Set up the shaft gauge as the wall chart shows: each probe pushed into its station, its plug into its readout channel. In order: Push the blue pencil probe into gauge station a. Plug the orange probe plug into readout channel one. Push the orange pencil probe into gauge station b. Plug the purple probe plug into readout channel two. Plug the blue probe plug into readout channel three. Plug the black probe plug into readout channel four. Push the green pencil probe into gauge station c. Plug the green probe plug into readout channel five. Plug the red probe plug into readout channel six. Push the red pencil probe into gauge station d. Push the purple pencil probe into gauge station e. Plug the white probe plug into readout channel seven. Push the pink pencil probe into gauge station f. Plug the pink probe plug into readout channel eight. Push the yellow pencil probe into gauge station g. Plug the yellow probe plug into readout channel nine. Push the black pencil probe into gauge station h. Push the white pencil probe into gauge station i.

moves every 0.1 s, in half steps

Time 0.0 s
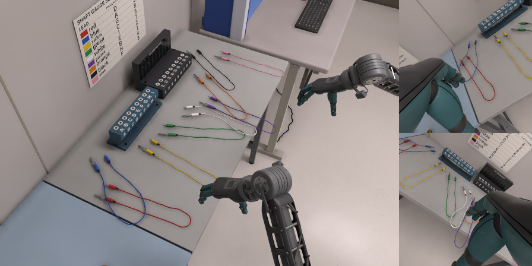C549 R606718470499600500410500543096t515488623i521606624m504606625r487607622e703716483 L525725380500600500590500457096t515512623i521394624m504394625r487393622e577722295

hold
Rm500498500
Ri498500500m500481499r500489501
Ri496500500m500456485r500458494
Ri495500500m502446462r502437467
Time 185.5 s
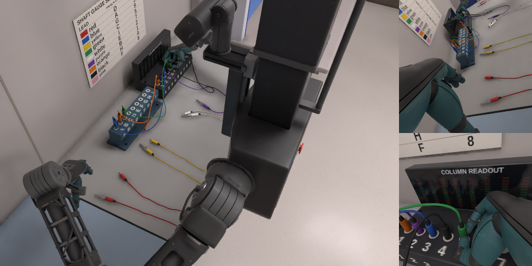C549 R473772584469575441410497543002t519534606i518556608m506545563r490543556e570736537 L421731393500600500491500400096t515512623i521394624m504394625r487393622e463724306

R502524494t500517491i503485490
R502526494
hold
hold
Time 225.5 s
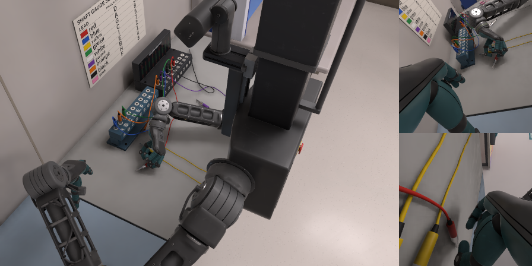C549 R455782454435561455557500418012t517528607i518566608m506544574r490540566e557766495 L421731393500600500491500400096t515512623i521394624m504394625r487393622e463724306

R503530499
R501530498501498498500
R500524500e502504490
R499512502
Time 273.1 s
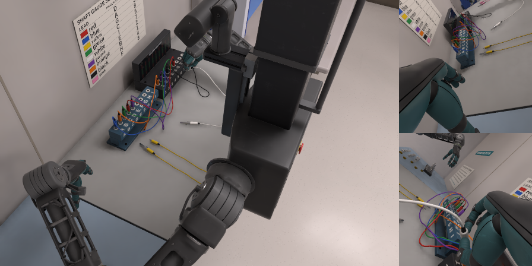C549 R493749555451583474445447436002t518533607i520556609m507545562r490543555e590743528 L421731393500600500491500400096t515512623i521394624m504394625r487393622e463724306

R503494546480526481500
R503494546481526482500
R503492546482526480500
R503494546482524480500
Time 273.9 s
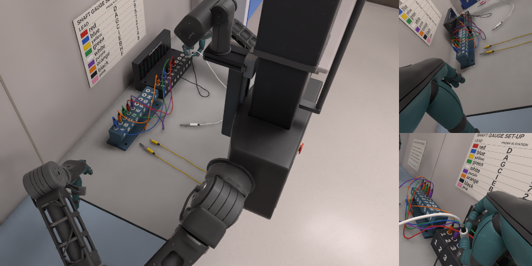C549 R495746576464586463413455479002t518533607i520556609m507545562r490543555e589734535 L421731393500600500491500400096t515512623i521394624m504394625r487393622e463724306

R500494548481526482500
R500496548482526480500
R496500548482524480500
R492504546481524482500
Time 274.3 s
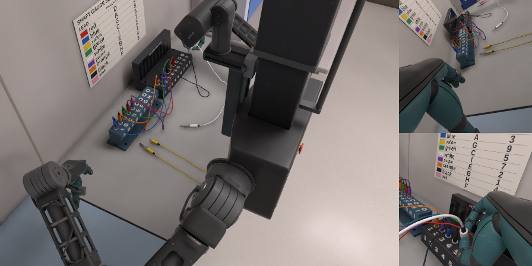C549 R495746585469585457406465500002t518533607i520556609m507545562r490543555e587729539 L421731393500600500491500400096t515512623i521394624m504394625r487393622e463724306

R486512542481526482500t501504497
R480520535482526480500
R472526528482526480500t501505496i500490494
R468530520481526482500t501507495i500489493
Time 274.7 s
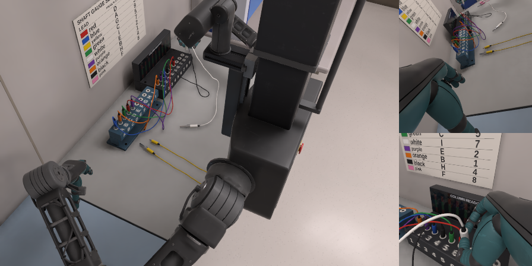C549 R490750593472582450405483525002t518533607i518556609m507545562r490543555e581726542 L421731393500600500491500400096t515512623i521394624m504394625r487393622e463724306

R467534513481526482500t501508494i502487492
R468534509481524482500t501510494
R468540509486520486500
R468546509491512490500t500505496i501490494
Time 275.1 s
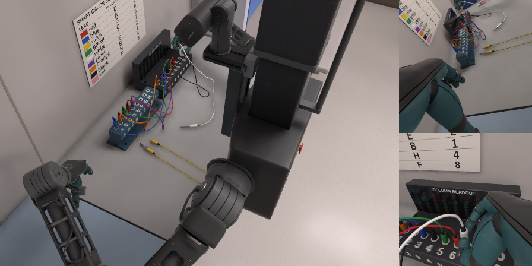C549 R484757595473578444408497540002t518533607i519556609m507545562r490543555e574726543 L421731393500600500491500400096t515512623i521394624m504394625r487393622e463724306

R474546505496506494500t500504497i501491495
R481540503
R490526503
R497510501
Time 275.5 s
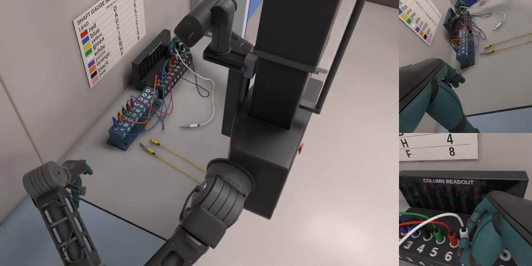C549 R480766596473578443410500543002t518533607i518556609m507545562r490543555e567728542 L421731393500600500491500400096t515512623i521394624m504394625r487393622e463724306

hold
hold
hold
hold
R499502502501500503500
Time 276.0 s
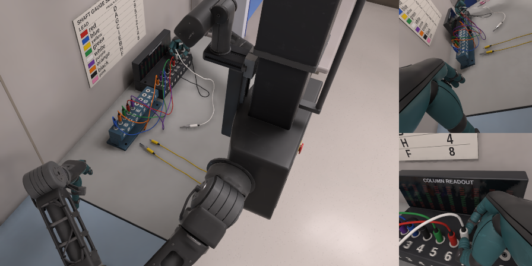C549 R480766596473578443410500543002t518533607i518556609m507545562r490543555e567728542 L421731393500600500491500400096t515512623i521394624m504394625r487393622e463724306

R499504504
R498504506501500503500
R498504506503500503500
R499504504
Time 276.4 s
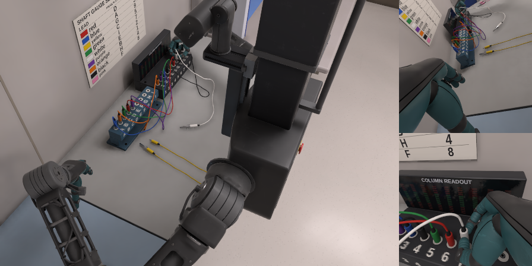C549 R479767597472578444410498543002t518533607i518556609m507545562r490543555e566728542 L421731393500600500491500400096t515512623i521394624m504394625r487393622e463724306

R499506502
R499506502
R500506500
R500506500
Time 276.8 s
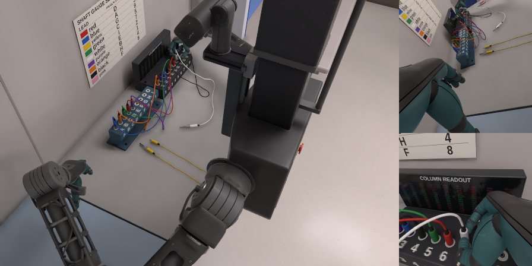C549 R479768597471578445410497543002t518533607i518556609m507545562r490543555e566729542 L421731393500600500491500400096t515512623i521394624m504394625r487393622e463724306

R500506500
R500504500
R500506500
R500508500
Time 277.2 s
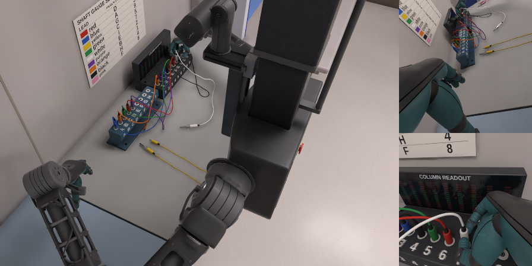C549 R479769597471578445410497543002t519533607i518556609m507545562r490543555e565729541 L421731393500600500491500400096t515512623i521394624m504394625r487393622e463724306

R501510498t499505496i502490494
R501500498t498507495i502488493
hold
hold
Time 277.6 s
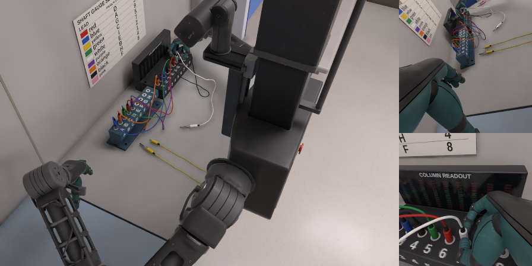C549 R480770597472578445410497543001t517533607i523555609m507545562r490543555e566729541 L421731393500600500491500400096t515512623i521394624m504394625r487393622e463724306

Rt501507495
Ri497490493
hold
hold
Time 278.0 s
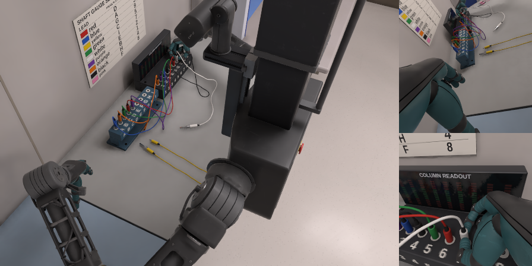C549 R480770597471578445410497543002t517533607i521555609m507545562r490543555e566729541 L421731393500600500491500400096t515512623i521394624m504394625r487393622e463724306

Rt501504497i501491495
hold
Rt501505496i501492495
R500502500i501491495
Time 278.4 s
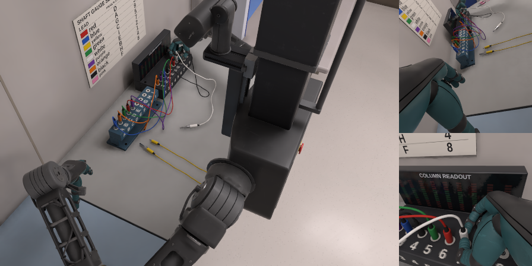C549 R479770597471578445410497543002t518533607i519556609m507545562r490543555e566729541 L421731393500600500491500400096t515512623i521394624m504394625r487393622e463724306

R502506501
R503512499
R503514497t500507495i500490493
R503516497t500508495i500489493
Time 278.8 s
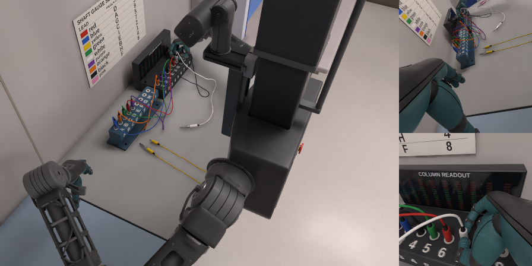C549 R480770597471578445410497543002t519533607i521556609m507545562r490543555e566729541 L421731393500600500491500400096t515512623i521394624m504394625r487393622e463724306

R503520497t500510494i501487492
R503522497t500512493i503485491
R502522494t500513492i503484489
R500520494t500514492i503483489
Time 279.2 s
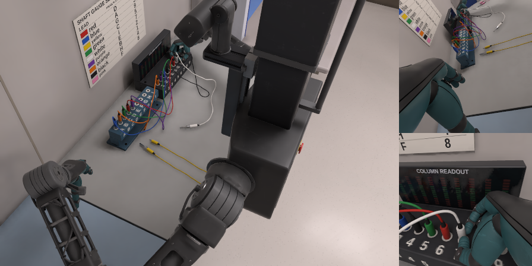C549 R480772598470578445410496543001t519534606i519556609m507545562r490543555e565730541 L420731393500600500491500400096t515512623i521394624m504394625r487393622e463724306

hold
R501516492
hold
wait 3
R501510492
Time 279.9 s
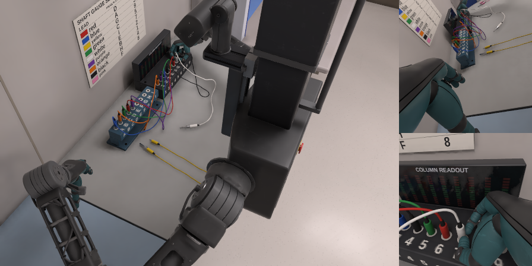C549 R480773598470578445410496543001t519534606i519555609m507545562r490543555e565730541 L421731393500600500491500400096t515512623i521394624m504394625r487393622e463724306

R502508494t500511494i503487492
Rt500504498i501495498
Rt500499500i500501500
Rt500496500i499503500
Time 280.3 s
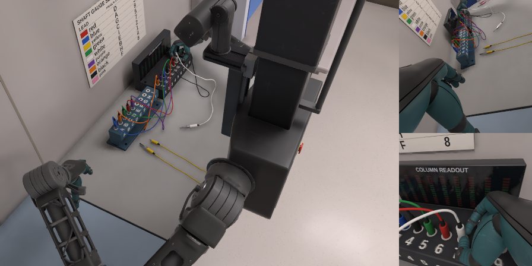C549 R480773598471578445410496543001t519534606i519556609m507545562r490543555e565730541 L421731393500600500491500400096t515512623i521394624m504394625r487393622e463724306

Rt500494500i499505500
Rt499493502i498512499m500499505r500498505
Rt499498500i499508499m500499506
Rm500500506r500498509
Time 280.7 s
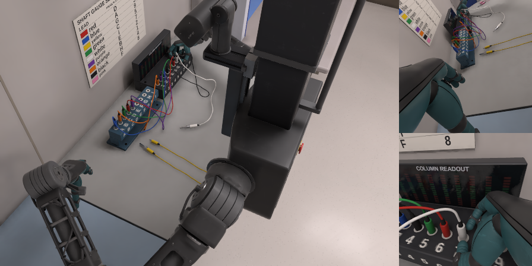C549 R480773597471578445410496543013t518527607i517566608m507544566r490541558e565730541 L421731393500600500491500400096t515512623i521394624m504394625r487393622e463724306

R500504496t499501499m500500506r500499508
R502496494m500500505r501499507
R504488491m500500504r500500507
Rr500501504
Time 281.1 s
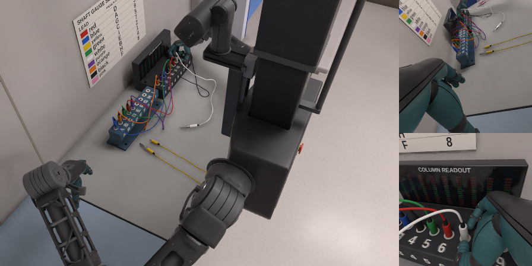C549 R481772596471578445410497543012t518528606i517567608m507544573r490540568e567730541 L421731393500600500491500400096t515512623i521394624m504394625r487393622e463724306

Rr500501499
R500498500
Rr500500497
hold
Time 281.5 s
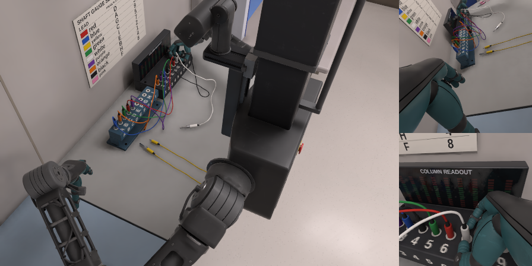C549 R481771596471578445410497543012t518528606i517567608m507544574r490541566e567730541 L421731393500600500491500400096t515512623i521394624m504394625r487393622e463724306

R498496499499500497500
R496492500500500494500t500505500i501495500
R496492500
Ri501495500
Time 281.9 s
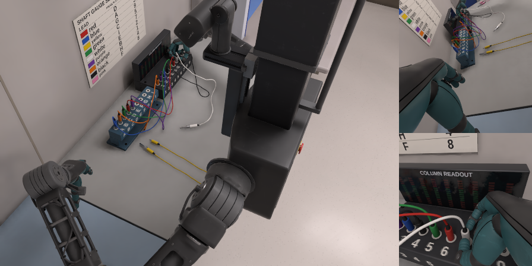C549 R480770596473579445410499543007t518531606i518563608m507544574r490540566e567729541 L421731393500600500491500400096t515512623i521394624m504394625r487393622e463724306

Ri500495500
Rt500501500i500495500
Rt500502500i499500500
Rt500503500i500501500
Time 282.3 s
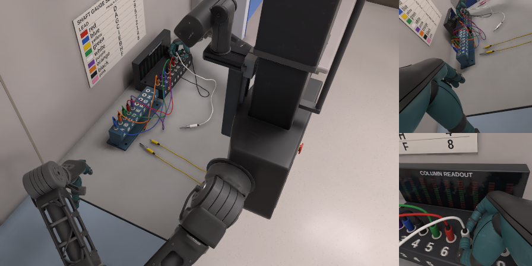C549 R480770596473579445410499543003t518533607i518559608m507544574r490540566e567729541 L421731393500600500491500400096t515512623i521394624m504394625r487393622e463724306

Rt500499500i500499500
Rt501504497i502492496m500500499r500500499
Rt501509495i502488494m500500497r500500497
Rt501508496i502491495
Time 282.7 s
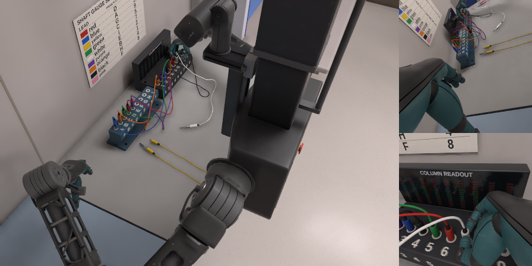C549 R480770596473579445410499543001t518535606i518558608m507544573r490541565e567729541 L420731393500600500491500400096t515512623i521394624m504394625r487393622e463724306

Rt501508496i502490495m500500497r500500497
Rm500500497r500500497
Rt501510495i502488493m500500497
Rt501511494i502487492m500500497r500500497
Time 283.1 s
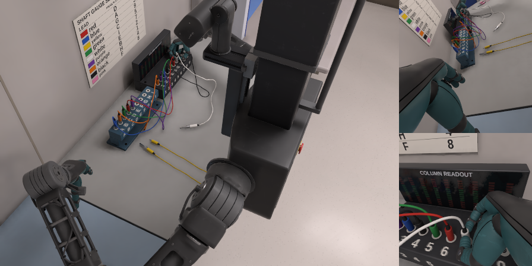C549 R480770596473579445410499543001t518535606i520558608m507544568r490541561e567729541 L421731393500600500491500400096t515512623i521394624m504394625r487393622e463724306

Rt501513493i502485491m500500497
Rt502513492i502484490m500500497r500501497
Rm500500497
Rr500501498
